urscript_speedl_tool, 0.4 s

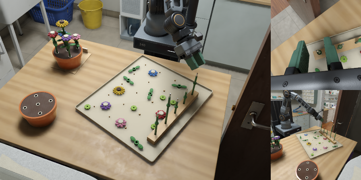R 263 694 833, 51 63 -59, -76 0 -65, 31. Base. Camera 898, 1 71 70, 100 -2 0

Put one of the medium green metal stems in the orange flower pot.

speedl(in_tool([-0.053, -0.006, 0.042, 0.00, 0.00, 0.00]), a=5)
rq_move(171)
set_base([0.000, 0.000, 0.000])
